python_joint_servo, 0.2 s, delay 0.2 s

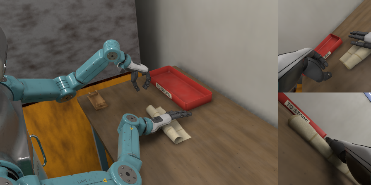R joints 65 -6 -78 62 -11 -68 83, 641 78 850, 47 0 -88, 88 -2 47, 30, tips 55 103 75, 26 143 97, 5 153 102. L joints 60 31 -26 95 34 -94 24, 613 270 981, 0 0 -100, -100 1 0, 20, tips 15 -29 125, 21 -64 125, 4 -64 125. Torso joints 269. Base. Camera 224 -611 1547, 33 78 -52, 89 -44 -9
right.servo_j([1.134, -0.112, -1.364, 1.088, -0.193, -1.186, 1.452])
right.gripper.move(0.030)
right.move_thumb(0.055, 0.103, 0.075)
right.move_index(0.026, 0.143, 0.097)
right.move_middle(0.005, 0.153, 0.102)
left.servo_j([1.051, 0.543, -0.447, 1.652, 0.594, -1.642, 0.417])
left.gripper.move(0.020)
left.move_thumb(0.015, -0.029, 0.125)
left.move_index(0.021, -0.064, 0.125)
left.move_middle(0.004, -0.064, 0.125)
torso.move(0.269)
base.move(0.000, 0.000, 0.000)

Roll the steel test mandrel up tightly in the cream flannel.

right.servo_j([1.195, -0.222, -1.331, 0.767, -0.182, -0.983, 1.444])
right.gripper.move(0.031)
right.move_thumb(0.056, 0.103, 0.076)
right.move_index(0.026, 0.143, 0.098)
right.move_middle(0.005, 0.153, 0.103)
left.servo_j([1.052, 0.543, -0.446, 1.652, 0.595, -1.642, 0.417])
left.move_index(0.021, -0.065, 0.125)
